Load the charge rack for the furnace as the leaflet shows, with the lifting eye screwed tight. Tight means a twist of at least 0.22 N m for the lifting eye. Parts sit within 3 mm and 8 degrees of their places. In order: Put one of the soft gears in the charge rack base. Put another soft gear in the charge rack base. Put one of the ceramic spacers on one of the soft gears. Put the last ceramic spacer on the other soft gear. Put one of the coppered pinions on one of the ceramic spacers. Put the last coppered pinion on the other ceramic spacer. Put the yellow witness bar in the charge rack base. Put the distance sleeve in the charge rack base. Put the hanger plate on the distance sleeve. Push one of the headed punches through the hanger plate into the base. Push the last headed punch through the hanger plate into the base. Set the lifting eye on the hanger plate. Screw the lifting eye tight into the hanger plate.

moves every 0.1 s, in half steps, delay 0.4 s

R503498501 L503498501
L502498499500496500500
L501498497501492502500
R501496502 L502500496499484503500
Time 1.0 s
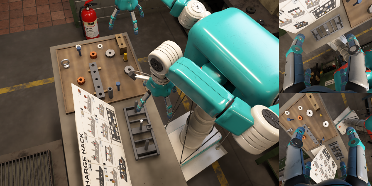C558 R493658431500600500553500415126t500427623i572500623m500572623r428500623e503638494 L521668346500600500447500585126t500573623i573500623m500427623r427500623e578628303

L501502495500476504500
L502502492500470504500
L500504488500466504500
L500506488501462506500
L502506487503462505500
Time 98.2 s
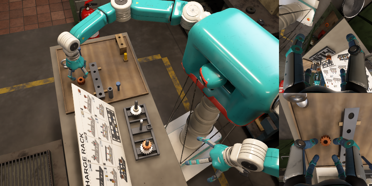C558 R433732419500600500586500449056t500466623i534500623m500534623r466500623e487670467 L566704306466592520520528406126t500573623i573500623m500427623r427500623e647630268

hold
hold
R501500502
R500504500
R502510499
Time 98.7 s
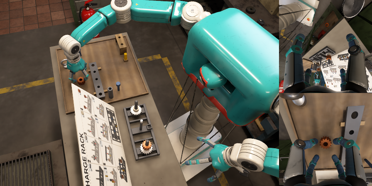C558 R434734418500600500586500449056t500466623i534500623m500534623r466500623e487672467 L566704306466592520520528406126t500573623i573500623m500427623r427500623e647630268

R503514501
R504518502
R503520501
R501524502
R501524502
R500518500498502501500
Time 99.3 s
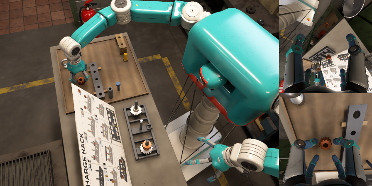C558 R434738418500600500586500449056t500466623i534500623m500534623r466500623e487673466 L566704306466592520520528406126t500573623i573500623m500427623r427500623e647630268

R500514500
R501510502
R503506501
R502500499
hold
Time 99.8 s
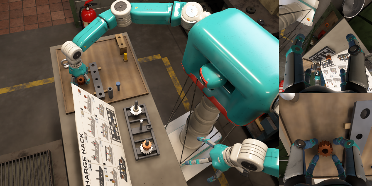C558 R434744418500600499586500448056t500466623i534500623m500534623r466500623e487677466 L566704306466592520520528406126t500573623i573500623m500427623r427500623e647630268

hold
Rt500504500i496500500m500496500r504500500
Rt500505500m500495500r505500500
Ri496500500m500495500r505500500
Rt500504500i496500500m500495500r505500500
Rt500504500i496500500m500495500r505500500
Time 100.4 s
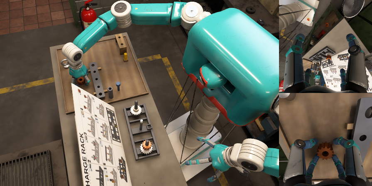C558 R434746418500600499585500448054t500466623i534500623m500534623r466500623e487677465 L566704306466592520520528406126t500573623i573500623m500427623r427500623e647630268

Rt500504500i496500500m500495500r505500500
Rt500504500i496500500m500495500r505500500
Rt500504500i496500500m500495500r505500500
Rt500504500i496500500m500495500r505500500
Rt500499500i496500500m500495500r503500500
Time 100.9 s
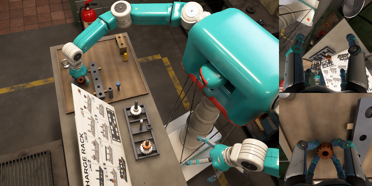C558 R434746418500600499585500448041t500473623i528500623m500527623r473500623e487677465 L566704306466592520520528406126t500573623i573500623m500427623r427500623e647630268

Rt500499500i495500500m500500499r500500499
Rt500508497i490500496m500489495r511500495
Rt500516493i480500490m500478489r522500489
Rt500516493i479500489m500478489r523500489
Rt500514494i481500491m500479490
R501492502r521500490
R503482501
R504464500
